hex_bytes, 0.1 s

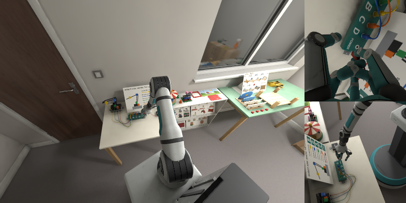R -85 887 708, -35 89 28, 21 -22 95, 47, tips 0 -61 146, 10 -6 147, -12 -18 91, -9 7 147, 14 5 119. Base. Camera 966, 0 71 71, 100 0 0

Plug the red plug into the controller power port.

8238138187AB813754CC0800800800800800800800800800800800800800800800800800800
